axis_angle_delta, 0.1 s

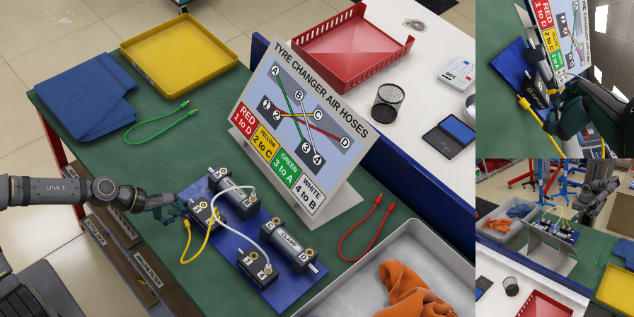R 489 48 68, 19 -52 -83, 90 -24 35, 6, tips 15 26 90, 15 54 92, 5 36 62. Base. Camera 95 -594 1315, 41 45 -80, 77 -63 4

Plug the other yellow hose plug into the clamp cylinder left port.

position: 0.3 -0.3 -1.3; rotation: 0.82 -0.53 0.20 11.5; gripper: 0.7; thumb: 0.0 0.0 0.0; index: 0.0 0.0 0.0; middle: 0.0 0.0 0.0
base: 0.0 0.0 0.0
